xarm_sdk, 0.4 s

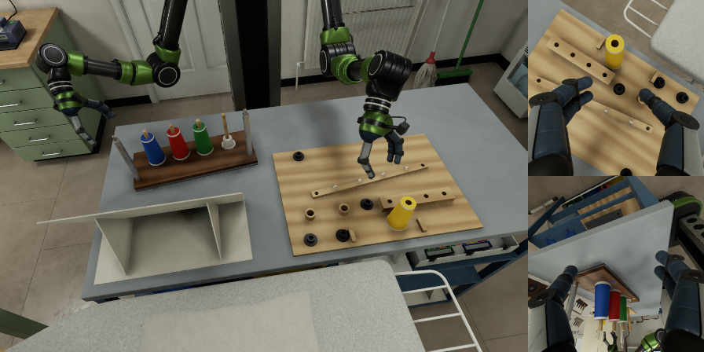R 346 -602 96, 14 39 -91, -94 33 0, 110, tips 0 -65 146, 12 62 147, -12 63 147. L 771 177 172, 45 20 -87, 39 -92 0, 65, tips 0 42 145, 12 -40 146, -12 -40 147. Base. Camera 1207 -209 813, -59 10 -80, 21 98 -4
right.set_servo_cartesian([345.7, -602.0, 95.7, -179.7, 24.7, -109.4])
right.set_gripper_position(742)
right.move_thumb(0.0, -64.6, 146.0)
right.move_index(11.5, 62.3, 147.1)
right.move_middle(-11.5, 62.9, 146.8)
left.set_servo_cartesian([770.8, 177.4, 172.1, -179.7, -29.4, 22.9])
left.set_gripper_position(437)
left.move_thumb(0.0, 41.8, 145.3)
left.move_index(11.5, -40.2, 146.2)
left.move_middle(-11.5, -40.2, 146.6)
base.move(0.0, 0.0, 0.0)

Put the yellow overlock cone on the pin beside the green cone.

right.set_servo_cartesian([345.5, -602.1, 95.6, -179.7, 24.7, -109.3])
right.set_gripper_position(743)
right.move_thumb(0.0, -64.6, 146.1)
right.move_index(11.5, 62.7, 147.0)
right.move_middle(-11.5, 63.3, 146.7)
left.set_servo_cartesian([841.5, 214.7, 150.2, -179.8, -30.1, 24.8])
left.set_gripper_position(439)
left.move_thumb(0.0, 41.4, 145.3)
left.move_index(11.5, -39.8, 146.2)
left.move_middle(-11.5, -39.9, 146.6)
